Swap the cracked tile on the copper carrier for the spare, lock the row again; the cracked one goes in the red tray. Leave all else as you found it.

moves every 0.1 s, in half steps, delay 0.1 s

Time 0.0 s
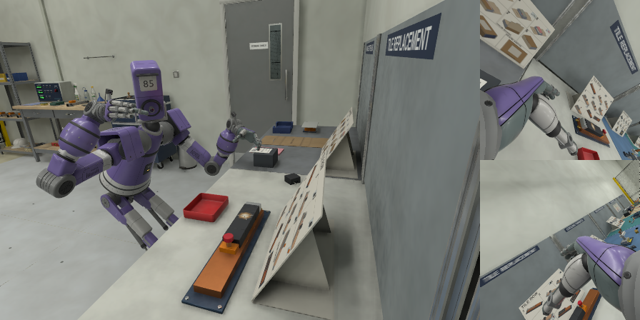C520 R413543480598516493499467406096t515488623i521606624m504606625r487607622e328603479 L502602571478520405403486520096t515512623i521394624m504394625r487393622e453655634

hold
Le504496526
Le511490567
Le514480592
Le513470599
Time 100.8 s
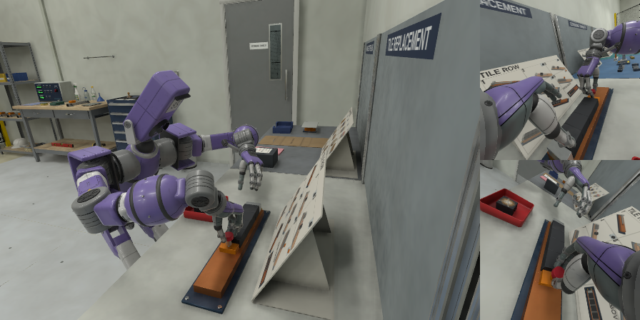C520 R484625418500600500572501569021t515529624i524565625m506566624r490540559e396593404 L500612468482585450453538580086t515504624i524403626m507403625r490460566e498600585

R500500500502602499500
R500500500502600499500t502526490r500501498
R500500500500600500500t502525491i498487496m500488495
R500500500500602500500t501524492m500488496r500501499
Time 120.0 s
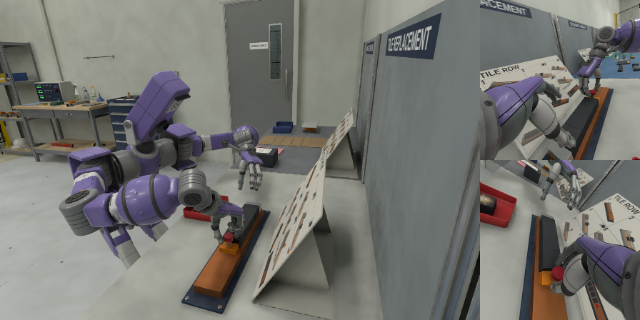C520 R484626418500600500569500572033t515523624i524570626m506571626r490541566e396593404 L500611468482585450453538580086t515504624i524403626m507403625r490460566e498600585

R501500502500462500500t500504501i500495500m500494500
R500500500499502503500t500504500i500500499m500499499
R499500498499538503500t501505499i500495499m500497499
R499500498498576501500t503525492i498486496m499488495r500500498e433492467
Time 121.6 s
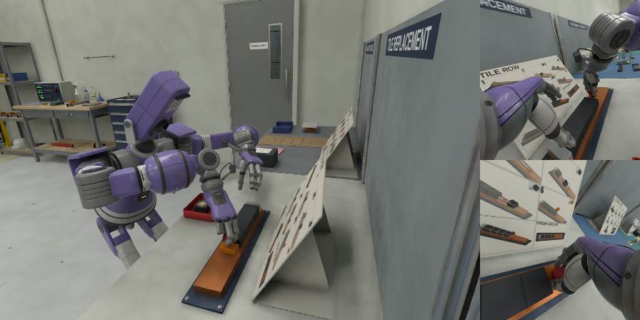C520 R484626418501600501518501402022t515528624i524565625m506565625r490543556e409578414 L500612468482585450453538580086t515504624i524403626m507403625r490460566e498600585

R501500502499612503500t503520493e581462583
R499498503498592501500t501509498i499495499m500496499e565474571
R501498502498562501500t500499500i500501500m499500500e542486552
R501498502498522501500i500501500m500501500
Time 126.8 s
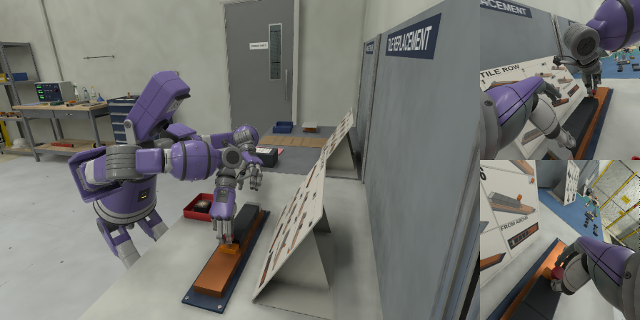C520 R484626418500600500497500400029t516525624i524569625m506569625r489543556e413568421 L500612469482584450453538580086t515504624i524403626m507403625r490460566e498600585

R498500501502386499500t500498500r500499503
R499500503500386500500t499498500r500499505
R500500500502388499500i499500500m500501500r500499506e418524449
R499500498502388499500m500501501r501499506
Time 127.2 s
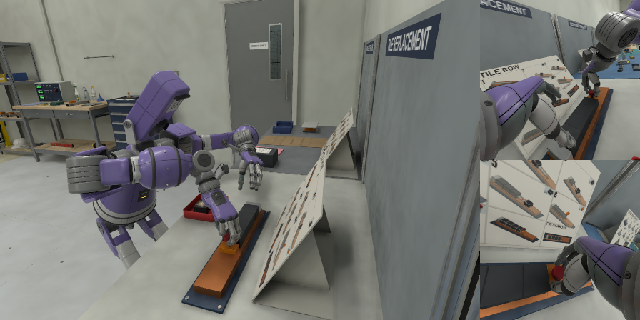C520 R484626418499600499565500424032t515523624i524571625m506570625r489542560e400570411 L500612469482584450453538580086t515504624i524403626m507403625r490460566e498600585

R499500498502394499500r501499505
R501500497501400497500e458536476
R501498497501404497500
R501498497502406499500r500500501e503552489
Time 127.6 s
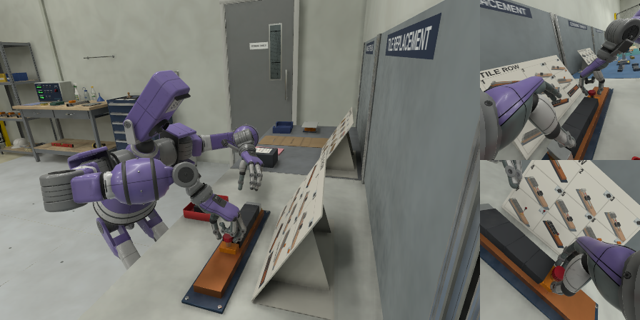C520 R483626418499600499600501499033t515523624i524570625m506571626r490541565e387579403 L500612468482585450453538580086t515504624i524403626m507403625r490460566e498600585

R503500497502406499500e530578495
R503502497502404499500e548580506
R501502497503398501500
R500500500502400499500t500504500i500495500m500495500
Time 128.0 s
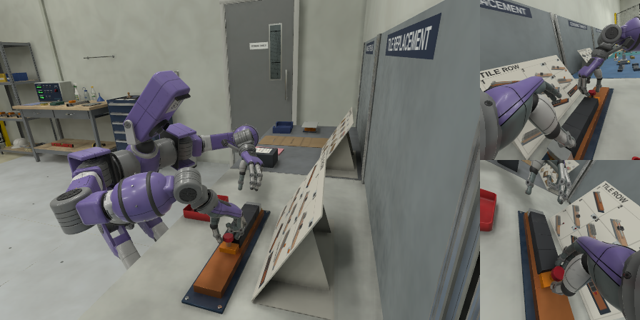C520 R484626417500600500576501565033t515523624i524570625m506571626r490541566e396593404 L500611468482585450453538580086t515504624i524403626m507403625r490460566e498600585

R501502502502426499500m500494500
R501500502500464500500t500504501i500495500m500494500
R500500500499502503500t500503501i500499500m500499500
R499500498498538501500t501515496i499492498m500492497r500500499
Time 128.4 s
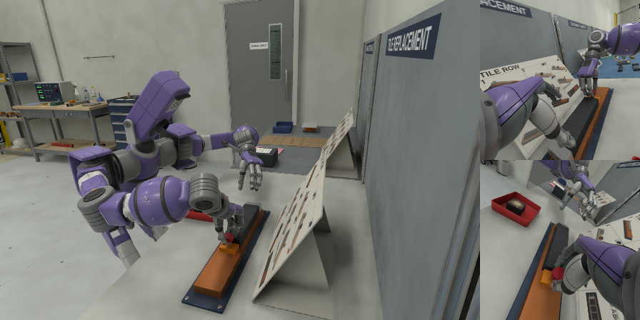C520 R484626418500600500552500585025t515525625i524566626m506566626r490541566e404594408 L500612468482585450453538580086t515504624i524403626m507403625r490460566e498600585

R499502498498576501500t504534486i498483494m500483492r500500497e428492466
R497502499500600500500t505539481i497479492m499479490
R498500501500604500500t504532486i497482494m499483492r500500497
R498500501500600500500t504528489i497484495m499484493r500500497
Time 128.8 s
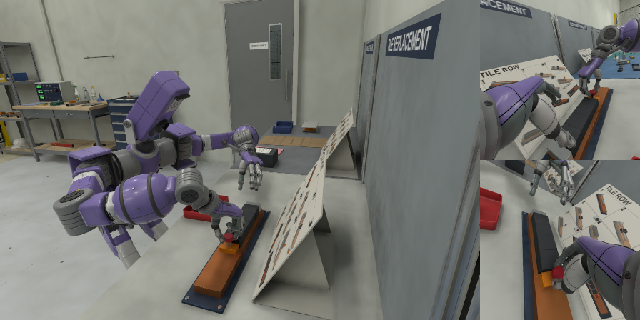C520 R484626418499600500593501537021t515529624i524565625m505565625r490541563e390591402 L500612468482584450453538580086t515504624i524403626m507403625r490460566e498600585

R500500500499600498500t503523491i498487495m500487494r500500497e473456496
R498500501499600498500t502519493i498489496m500489495r500500497e499466503
R499500503500604500500t501516494i499490497m501491496r500501497
R501500502500608500500t501517495i498488497m500489496
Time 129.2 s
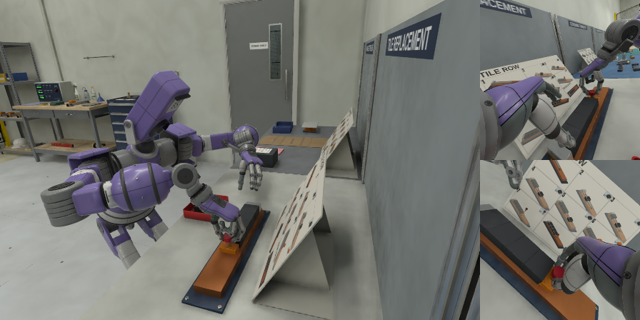C520 R484626418500600500597500474022t515529624i524566625m505566625r490541559e388585402 L500612469482585450453538580086t515504624i524403626m507403625r490460566e498600585

R501500502500612500500t502522493i498486496m500487495r500501498
R501500502498612501500t503527490i497484495m500485494e581472543
R501500502498616501500r500501498
R501500502498616501500t503526490i498485495e591482561
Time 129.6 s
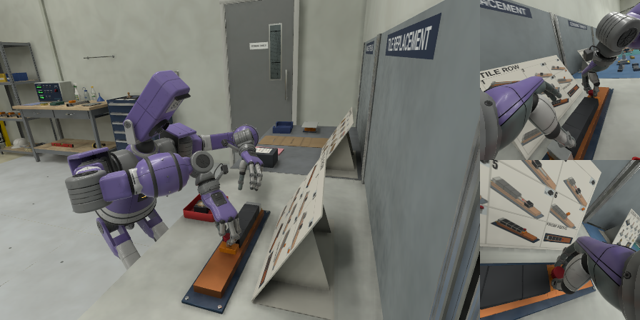C520 R484626418500600501548501412022t515529624i524566625m506565625r490542557e400580408 L500611468482585450453538580086t515504624i524403626m507403625r490460566e498600585

R501500502499616503500m499486494e587470573
R501500502499612503500t502523492i498487496m499488495e581460583
R501500502498592501500t501511497i499494498m500494498e564464576
R501498502498560501500t500499500i499500500m501500500e538478553
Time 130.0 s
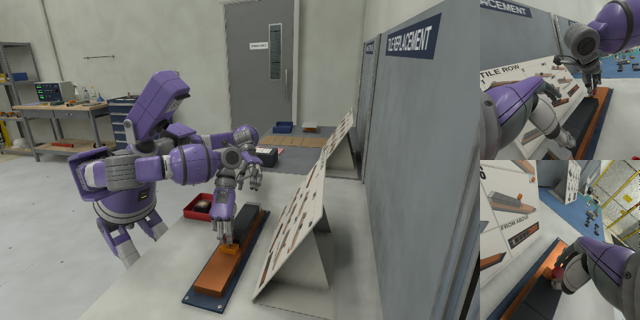C520 R484626418500600501469501405022t515528624i524565625m506565625r490543556e418574422 L500612469482585450453538580086t515504624i524403626m507403625r490460566e498600585

R500498500500522500500t500499500i499501500m500501500
R500500500500488500500t500499500i499502500m500501500
R500500500500446500500t500498500i500502500m500501500
R498500501500410500500t500497500i500503500m500503500
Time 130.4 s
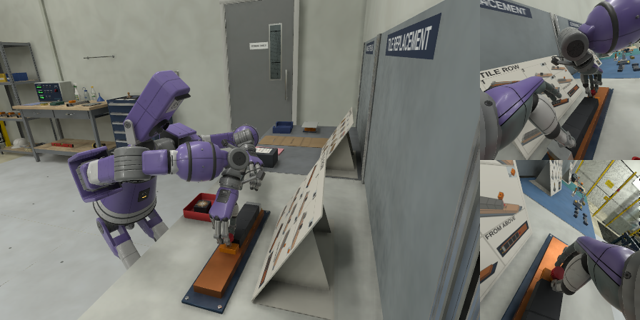C520 R484626418500600500469500405027t515526624i523569625m507568625r490543556e419571425 L500612469482585450453538580086t515504624i524403626m507403625r490460566e498600585

R498498501500392500500m500503500
R498498501500390500500t500498500i500501500r500500501
R500500500500388500500r500498505e411504440
R497502499502388499500r500499505
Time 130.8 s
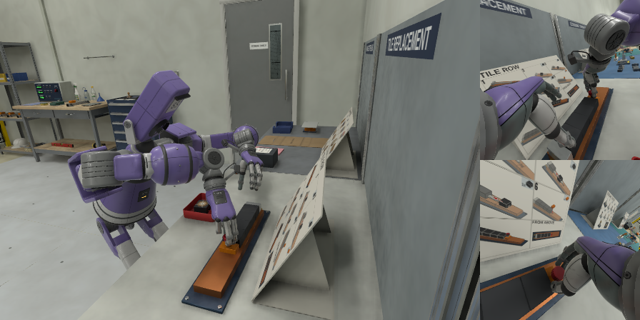C520 R484626418500600500538500408032t515523624i523570625m507571625r490543556e407569415 L500612468482584450453538580086t515504624i524403626m507403625r490460566e498600585

R497500499502388499500r500499505
R499500496502392499500r500499505e431532461
R501500497502396499500r500499504
R501500497502402499500r500500503
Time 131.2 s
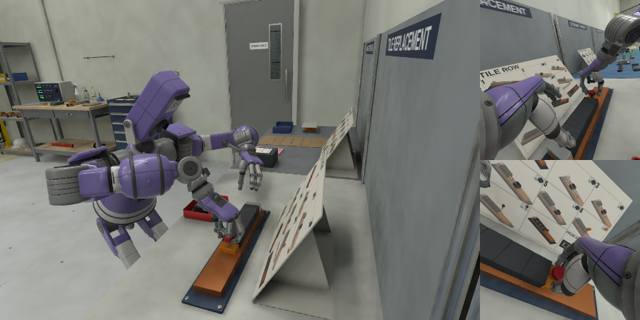C520 R483626418499600500593501464032t515523624i524570625m507571625r490540564e390574405 L500612468482585450453538580086t515504624i524403626m507403625r490460566e498600585

R501500496502406499500
R501500496502408499500r500500501e514564491 Le500498500
R501500497502408499500e540580500
R501502497502400499500
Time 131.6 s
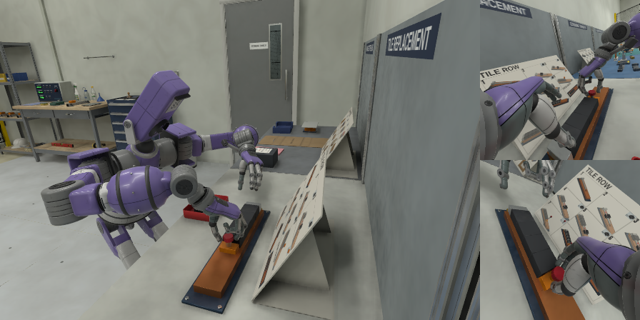C520 R484626418500600499595501532032t515523624i524570625m507571625r490540566e388585402 L500612468482585450453538580086t515504624i524403626m507403625r490460566e498600585

R501502497502392499500i500499500m500498500
R501500502500412500500t500504500i500495500m500495500
R501502504500442500500m500495500
R500500500501472502500i500495500m500495500
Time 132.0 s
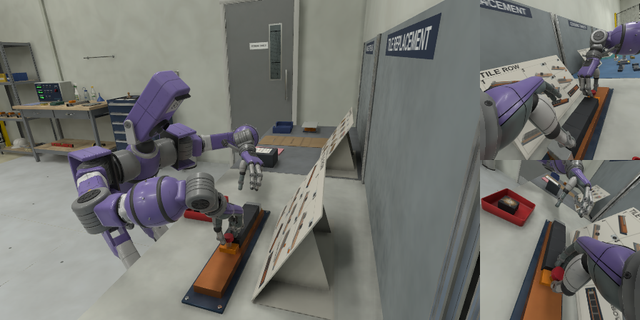C520 R484626418501600500551499586026t515526624i524567625m507567626r490540566e404594408 L500612469482585450453538580086t515504624i524403626m507403625r490460566e498600585

Rt500503500i500498500m499497499
Rt502525492i498488496m499488495r500500498
Rt505543479i497478491m499479489r500500497
R500500500t506545475i497475489m499476487r500500497
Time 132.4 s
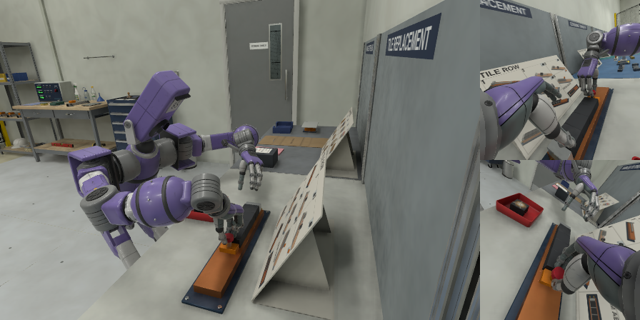C520 R484626418500600501547499588022t515528624i523565625m506566625r490540565e406594409 L500612468482585450453538580086t515504624i524403626m507403625r490460566e498600585

Rt505543477i497476490m499476488r500500497
R500500500498506501500t504536483i496481493m499479490r500500497
R503500501497518499500t504537482m503478490r500500497
R503500501500542500500i494482493m505481491r500500497
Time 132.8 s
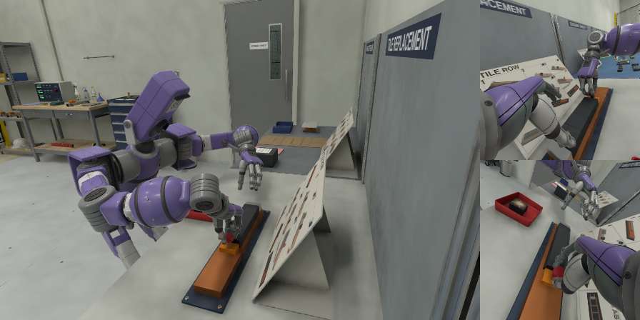C520 R484626418500600500552500585018t516530623i527562625m505564625r490540560e404594408 L500612468482585450453538580086t515504624i524403626m507403625r490460566e498600585

R500500500500576500500t502530487i494485495m501484493r500501497e428492466
R498500501500598500500t502530488m499484493
R499500503500602500500r500501498
R501500502500600500500t503528489r500501499
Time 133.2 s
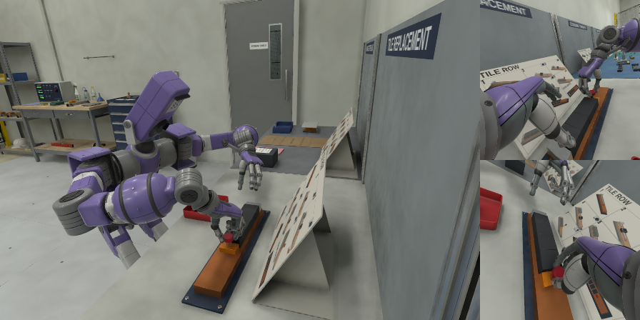C520 R483626418499600500589501545019t515530623i526563625m505565625r490541557e393592403 L500611469482584450453538580086t515504624i524403626m507403625r490460566e498600585

R500502500500598500500t503527490i495486495m501485494
R500502500502598499500t504526490r499501499
R500502500500602500500t504528489i495485494m501483493
R500502500500610500500t504530488i495483494m501482492
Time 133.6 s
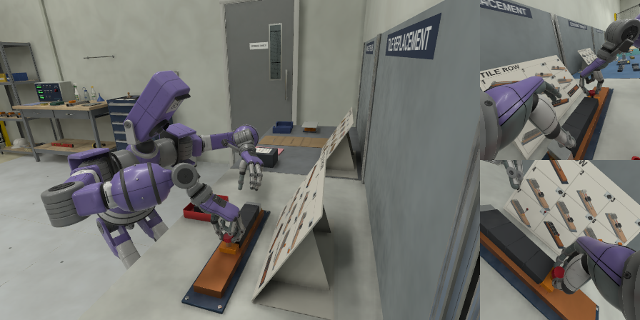C520 R484626418500600500594500465020t515530624i525564625m505565625r489543556e389584402 L500612469482585450453538580086t515504624i524403626m507403625r490460566e498600585

R500500500500612500500t504532486i495481493m501481491
R500500500500612500500t505533485m501480491e579472542
R500500500500464500500
R498500501i495480492m500481491
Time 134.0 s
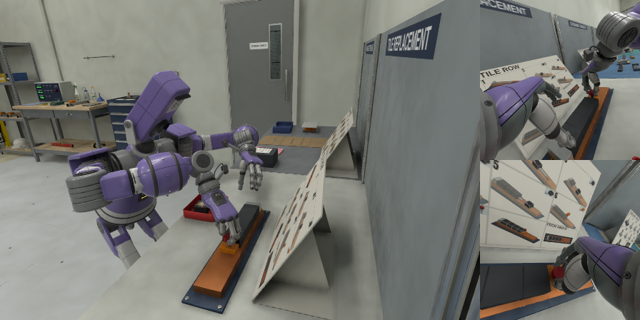C520 R484626418500600500556500417020t512530623i524564625m506566625r489543556e400580408 L500612469482585450453538580086t515504624i524403626m507403625r490460566e498600585

hold
hold
Rt501534485m499483493
R501500504502504499500t502537483i497477491m499482492
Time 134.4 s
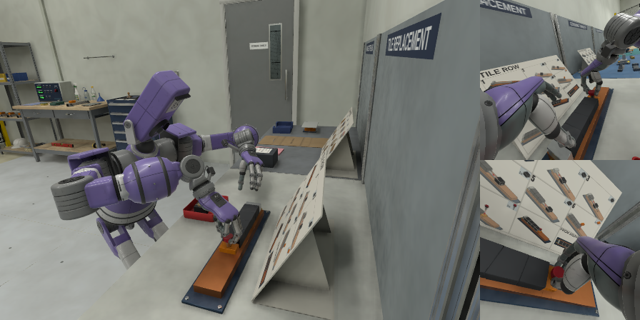C520 R484626418500600500582500443021t517529624i523565626m506564625r489543556e393582404 L500612468482585450453538580086t515504624i524403626m507403625r490460566e498600585

R502500506502518499500
R502500506500534500500m500481491
R502500506501542502500t503536483
R499500504501546502500
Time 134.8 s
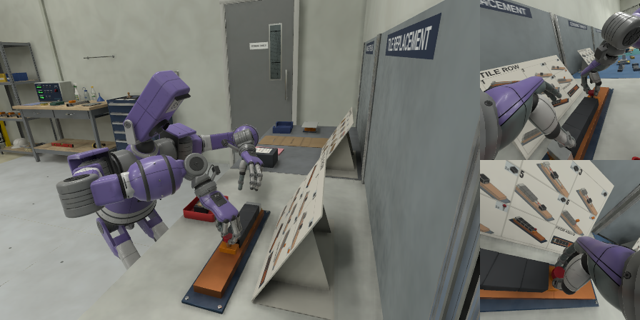C520 R484626419500600500568500427020t512530623i522565625m504565625r489543556e397581406 L500612468482585450453538580086t515504624i524403626m507403625r490460566e498600585

R499498503500548500500t507535485i498479492e536484522
R499498503500540500500
R499500503503528501500
R498500501500488500500
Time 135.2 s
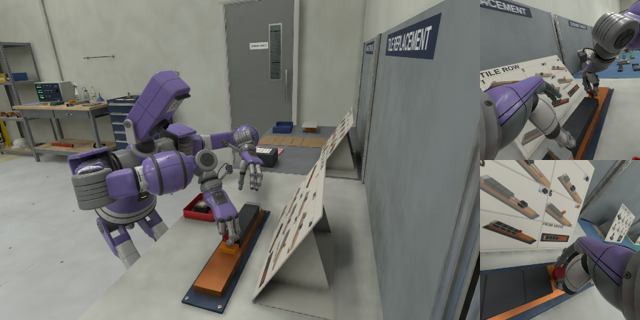C520 R484626419501600500546500411020t509530623i523564625m504566625r489543556e403579409 L500612468482585450453538580086t515504624i524403626m507403625r490460566e498600585

Rt511534485
hold
hold
hold
Rt506521493i498489496m501489495
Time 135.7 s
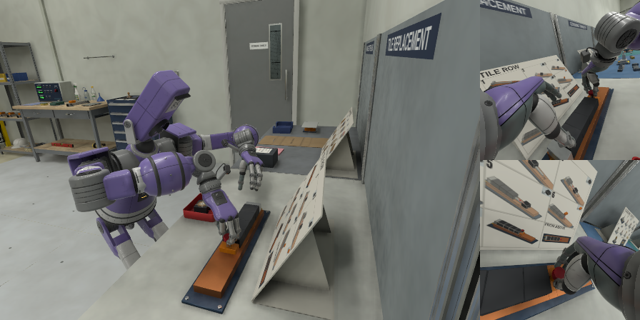C520 R484626418501600499553499415020t511529624i523564625m505565625r489543556e402580408 L500612468482585450453538580086t515504624i524403626m507403625r490460566e498600585

Rt500502500i500499500m500499500
Rt500499500i500501500m500501500
Rt500499500i500501500m500501500
Rt500498500i499501500m500501500
Rt500498500i499502500m500502500
Rt502493500i500506500m500506500r500499503
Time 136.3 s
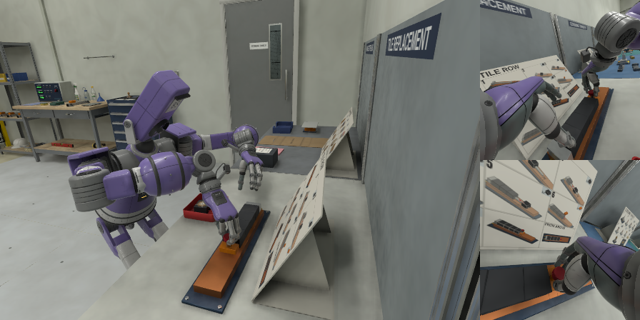C520 R484626419501600500553499415025t511527624i524567626m504568626r489543556e402580408 L500612468482585450453538580086t515504624i524403626m507403625r490460566e498600585

Rt503494500i500507499m501507499r501498506
Ri500504499m501503499r501498508
Rt502499501i500501500m501499500
R500488500t501496500i500503500m501502500r500500504
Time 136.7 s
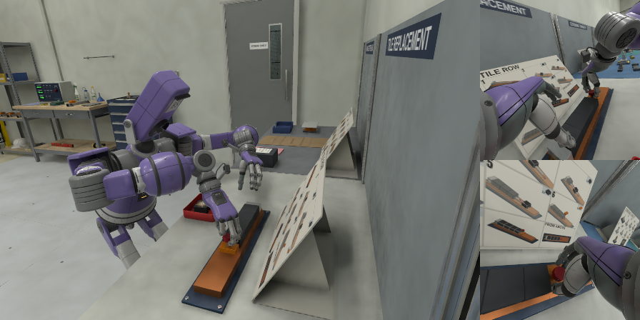C520 R484626419501600500553500415038t514521624i523573625m505574625r490540563e402580408 L500612468482585450453538580086t515504624i524403626m507403625r490460566e498600585

R500468500t501497500r500500502
R491454497501496496500t501495500i500504500m500505500
R472458486501488489500t501491500i500508500m500509500
R456468474503480484500i500508500
